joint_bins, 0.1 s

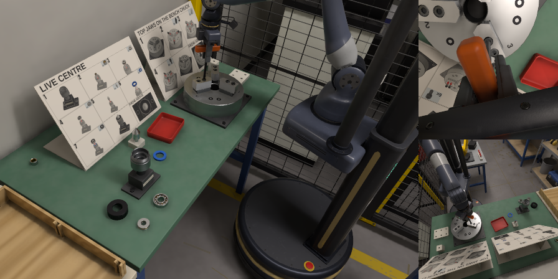R joints -32 39 71 0 71 146, 496 268 224, 0 0 -100, -91 42 0, 20. Torso joints 529. Base. Camera -291 1123 863, 47 -57 -67, -70 -71 11

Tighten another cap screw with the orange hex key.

128 128 128 128 128 83 0 128 128 128 128
